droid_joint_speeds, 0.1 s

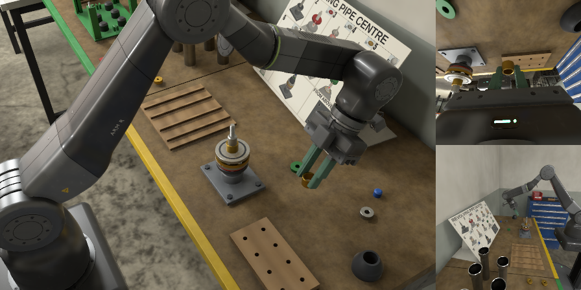R joints 7 52 62 -3 96 -6, 558 -138 125, -50 0 -87, 0 -100 0, 25. Torso joints 480. Base. Camera 114 -599 809, 34 64 -69, 87 -48 -2

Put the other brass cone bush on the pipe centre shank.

[-0.15, -0.22, 0.14, 0.07, 0.09, 0.13, 0.87, 0.000, 0.000, 0.000, 0.00]
